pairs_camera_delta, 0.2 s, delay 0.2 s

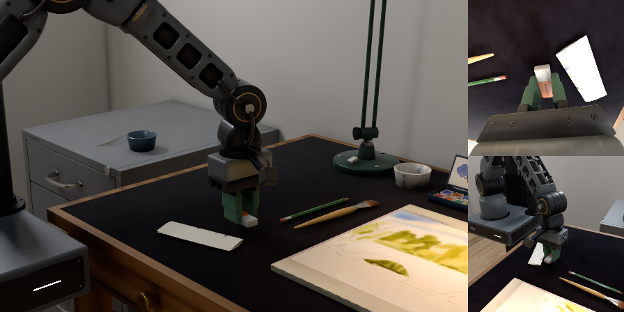R 11 93 1219, 1 95 31, -81 19 -55, 21. Camera 500, 0 -95 -31

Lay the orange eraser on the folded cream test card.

position x=-54 y=-12 z=-23 rotation rx=-0.2 ry=-15.9 rz=-4.8 grip=-6
